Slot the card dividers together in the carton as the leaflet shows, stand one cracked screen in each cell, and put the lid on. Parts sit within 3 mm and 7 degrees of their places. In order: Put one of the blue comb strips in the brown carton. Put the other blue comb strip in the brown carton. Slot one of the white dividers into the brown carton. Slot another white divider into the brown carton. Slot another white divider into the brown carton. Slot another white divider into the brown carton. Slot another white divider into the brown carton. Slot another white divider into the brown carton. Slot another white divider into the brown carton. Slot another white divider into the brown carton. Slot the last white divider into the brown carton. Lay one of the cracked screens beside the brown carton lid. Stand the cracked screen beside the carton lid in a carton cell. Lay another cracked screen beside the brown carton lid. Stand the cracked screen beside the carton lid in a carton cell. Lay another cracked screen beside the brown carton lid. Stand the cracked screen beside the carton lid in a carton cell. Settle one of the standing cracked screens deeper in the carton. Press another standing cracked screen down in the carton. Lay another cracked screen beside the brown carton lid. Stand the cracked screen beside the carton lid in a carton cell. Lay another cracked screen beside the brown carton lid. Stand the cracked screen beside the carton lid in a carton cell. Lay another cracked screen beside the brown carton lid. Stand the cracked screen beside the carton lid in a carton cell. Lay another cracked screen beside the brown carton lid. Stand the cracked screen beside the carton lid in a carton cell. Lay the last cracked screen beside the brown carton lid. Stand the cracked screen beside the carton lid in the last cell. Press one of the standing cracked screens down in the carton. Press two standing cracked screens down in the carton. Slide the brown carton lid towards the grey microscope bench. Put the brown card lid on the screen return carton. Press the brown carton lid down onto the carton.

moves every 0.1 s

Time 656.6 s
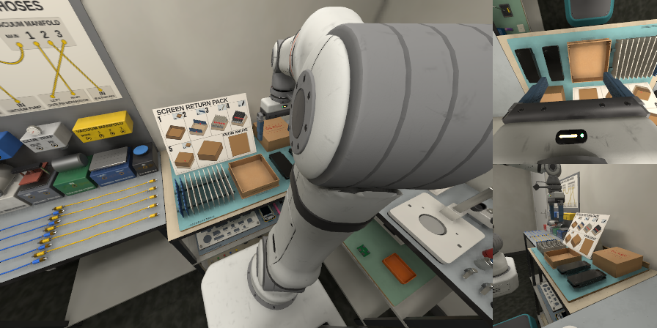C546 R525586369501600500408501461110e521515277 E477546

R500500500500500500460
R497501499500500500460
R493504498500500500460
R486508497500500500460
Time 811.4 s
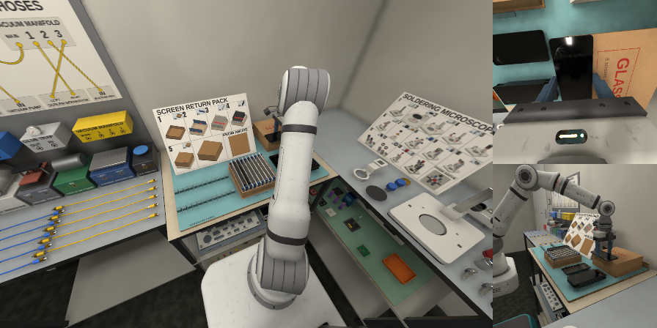C546 R543632428500600499461500592067e531539342 E477546

hold
hold
R500500500500500500514
R500500500500500500510
hold
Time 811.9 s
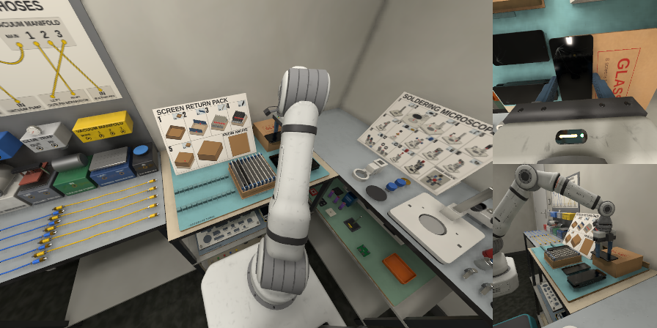C546 R543632428500600500461500592067e531539342 E477546

hold
hold
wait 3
R500498500502500501500
R500495499504500502500
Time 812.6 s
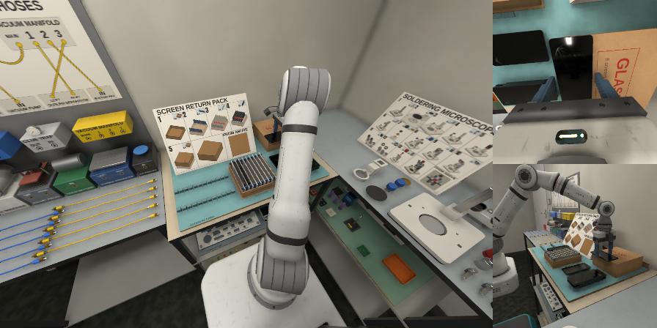C546 R542632428499600500461499592077e531539342 E477546

R501493498508500503500
R502493496511500504500
R502494495514500506500
R502496495515500507500
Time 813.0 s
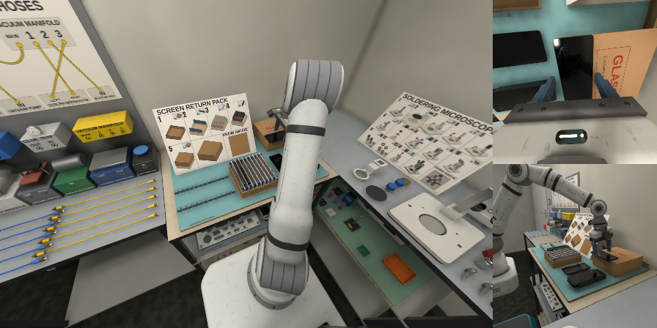C546 R543629426492598518461481590077e532533334 E477546

R502497494516500507500
R502498494517500507500
R502498494517500507500
R502499495516500507500
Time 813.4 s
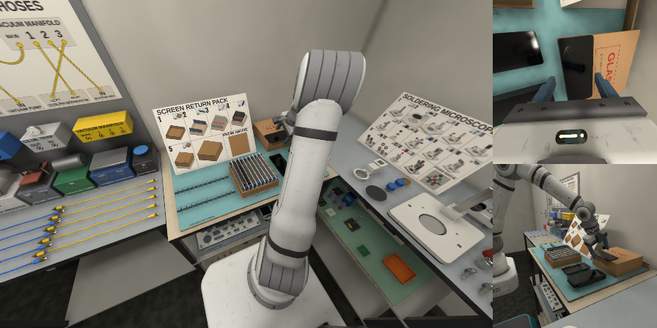C546 R544628424482590540465456583077e534528325 E477546

R502500495516500507500
R502500495517500507500
R502500495517500507500
R502500496516500507500
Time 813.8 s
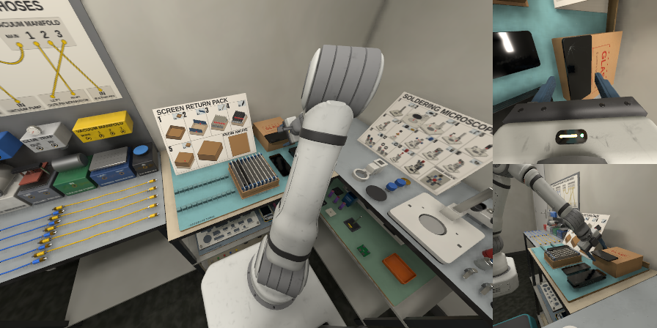C546 R545628422474576559470435570077e536525320 E477546

R502501496516500507500
R502501497517500507494
R502500497517500507500
R501500498517500507500
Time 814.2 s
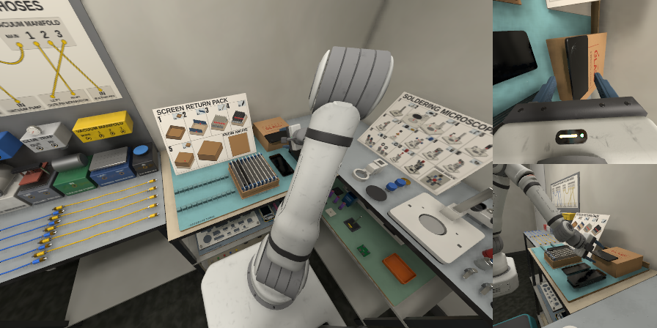C546 R546629420467558575478418553071e539526319 E477546

R501500499517500507494
R501501499517500507494
R501501499517500507494
R501501499517500507494
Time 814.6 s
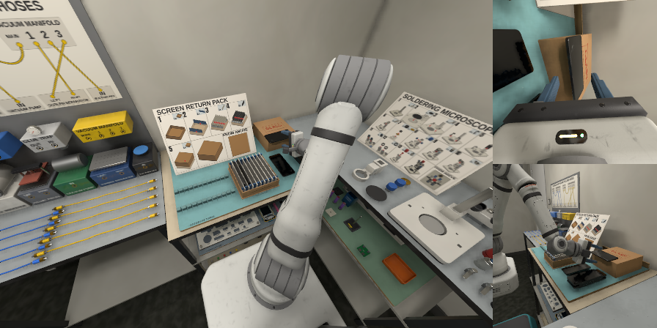C546 R546629420463535586487406532059e545530325 E477546

R501500500516500507494
R501500500515500506494
R499500501512500505494
R498501502508500504494
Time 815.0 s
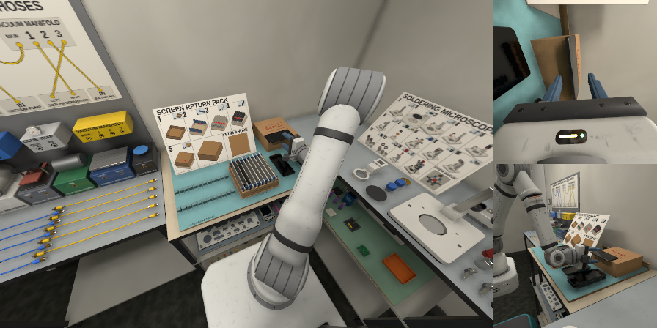C546 R546630420461515591494401514047e550536332 E477546

R497501505505500502494
R497501507502500501494
R498501506501500500494
R499500502500499500494
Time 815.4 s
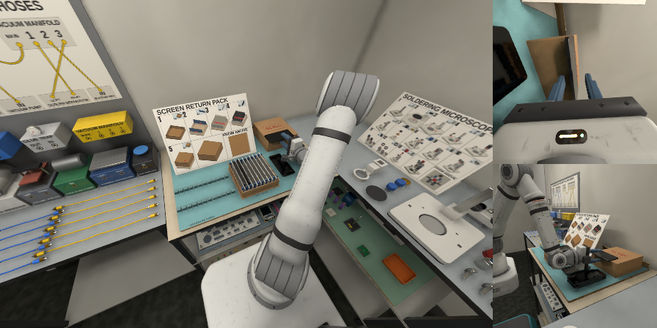C546 R545630422461511591496401510035e551539335 E477546

hold
hold
R500500500500500500494
hold
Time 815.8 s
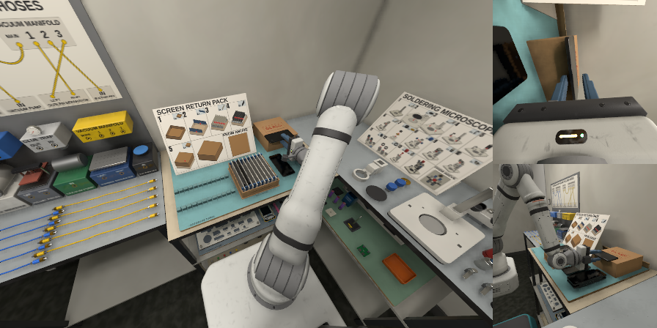C546 R545630422460512591496401511029e551539335 E477546

R500500500500501500494
hold
R499500500500500500494
hold
